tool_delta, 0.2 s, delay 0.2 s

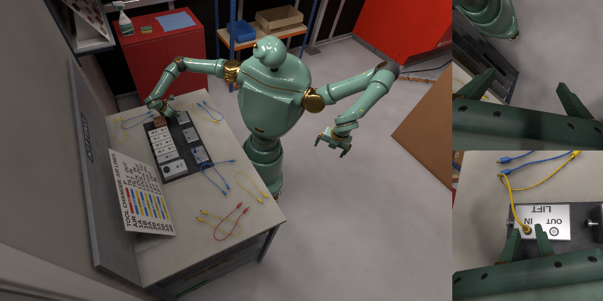R -311 1102 1113, 48 79 37, 61 1 -80, 26. L 476 902 681, 5 99 13, 86 3 -51, 110. Base. Camera 2020, 0 80 60, 100 0 0

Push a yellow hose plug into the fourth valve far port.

R502500477 L500500500 B500500500
